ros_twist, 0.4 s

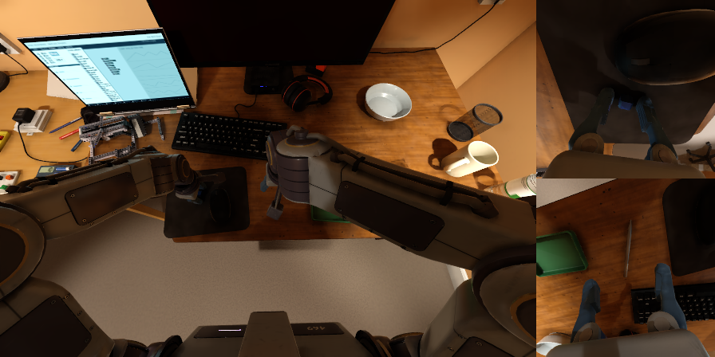R 366 -37 875, 0 0 -100, 0 100 0, 72. L 385 203 768, 0 0 -100, -99 14 0, 30. Base. Camera 216 -1 1312, 36 -1 -93, -2 -100 0

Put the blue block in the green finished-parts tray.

right_twist: {linear: {x: 0.000, y: 0.000, z: 0.000}, angular: {x: 0.00, y: 0.00, z: 0.00}}
right_gripper: {position: 0.072}
left_twist: {linear: {x: 0.000, y: 0.000, z: 0.000}, angular: {x: 0.02, y: 0.00, z: 0.02}}
left_gripper: {position: 0.012}
cmd_vel: {linear: {x: 0.000, y: 0.000}, angular: {z: 0.000}}
